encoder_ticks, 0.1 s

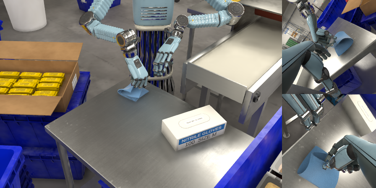R joints 48 39 -40 89 57 -81 -3, 525 -113 63, -35 -37 -86, 59 63 -51, 0, tips 19 76 126, 20 94 126, 6 67 80, -9 62 64, -20 61 56. L joints 43 55 -67 133 12 -61 50, 427 34 93, 11 13 -98, -76 65 0, 108, tips 16 -23 126, 25 -155 128, 7 -155 127, -11 -156 122, -28 -156 103. Torso joints 388. Camera 1676 -138 881, -79 3 -61, 4 100 0
2593,2490,1592,3064,2700,1124,2013,0,19,76,126,20,94,126,6,67,80,-9,62,64,-20,61,56,2537,2674,1283,3562,2179,1349,2616,108,16,-23,126,25,-155,128,7,-155,127,-11,-156,122,-28,-156,103,388

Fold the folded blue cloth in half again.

2593,2490,1592,3063,2700,1125,2012,0,18,90,121,21,80,121,7,66,77,-10,62,60,-20,61,53,2538,2674,1283,3561,2179,1349,2616,108,16,-23,126,25,-155,127,6,-155,127,-11,-156,122,-28,-156,103,388
